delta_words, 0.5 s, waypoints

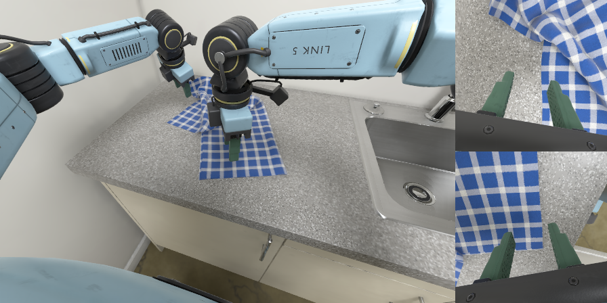R 8 302 301, 0 100 0, 20 0 -98, 44. L -153 317 603, -1 92 40, 67 30 -68, 44. Camera 397, 0 72 69, 100 0 0

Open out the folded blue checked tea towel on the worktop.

R left 46 down 48 away 16 cw 8 L left 7 down 25 near 98 tipnear 24 ccw 18 tipright 5
